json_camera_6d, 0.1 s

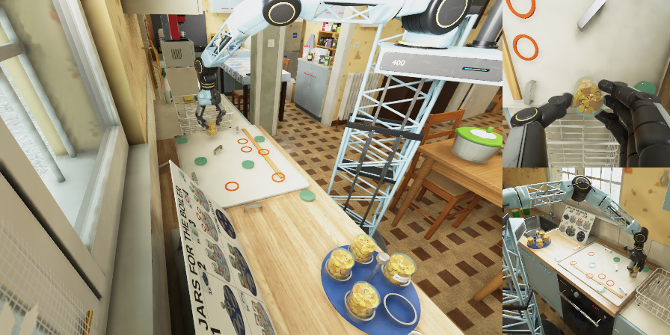R -212 -240 1188, -2 82 57, -95 17 -28, 52, tips 0 -35 175, 30 29 177, 0 40 179, -30 27 176. Camera 589, 2 -82 -57
{"arm": {"position": [-0.212, -0.240, 1.188], "rotation": [0.324, 0.548, -0.771, -0.946, 0.169, -0.278], "gripper": 0.052, "thumb": [0.000, -0.035, 0.175], "index": [0.030, 0.029, 0.177], "middle": [0.000, 0.040, 0.179], "ring": [-0.030, 0.027, 0.176]}}

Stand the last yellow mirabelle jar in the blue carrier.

{"arm": {"position": [-0.212, -0.241, 1.188], "rotation": [0.324, 0.547, -0.771, -0.946, 0.169, -0.278], "gripper": 0.038, "thumb": [0.000, -0.026, 0.173], "index": [0.030, 0.028, 0.177], "middle": [0.000, 0.025, 0.176], "ring": [-0.030, 0.027, 0.176]}}
